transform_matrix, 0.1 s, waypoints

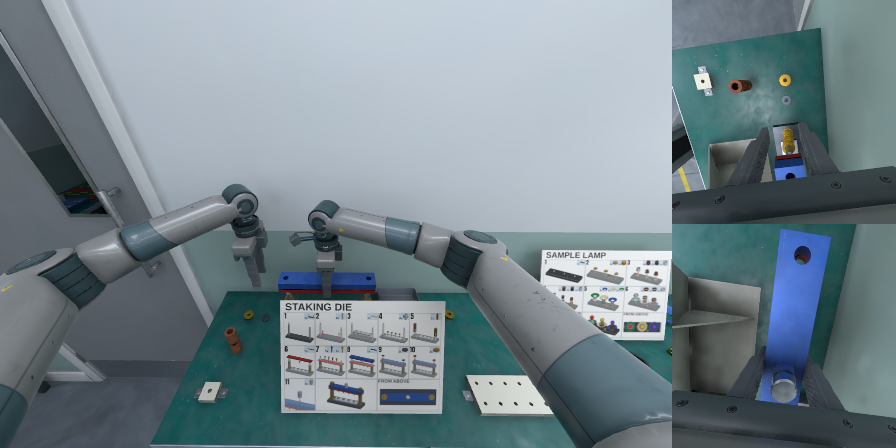R 655 23 983, 0 0 -100, 100 -2 0, 50. L 659 232 1028, 0 0 -100, 100 -1 0, 46. Base. Camera 149 1 1553, 83 -1 -55, -1 -100 0
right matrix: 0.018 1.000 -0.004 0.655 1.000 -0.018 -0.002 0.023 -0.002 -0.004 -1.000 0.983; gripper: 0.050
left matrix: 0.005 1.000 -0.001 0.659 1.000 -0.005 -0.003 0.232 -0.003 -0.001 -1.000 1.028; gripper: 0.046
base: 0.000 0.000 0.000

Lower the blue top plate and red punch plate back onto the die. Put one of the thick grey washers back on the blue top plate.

right matrix: 0.018 1.000 -0.002 0.655 1.000 -0.018 0.003 0.023 0.003 -0.002 -1.000 0.979; gripper: 0.040
left matrix: 0.002 1.000 0.000 0.658 1.000 -0.002 0.001 0.232 0.001 0.000 -1.000 1.028
base: 0.001 0.000 0.000
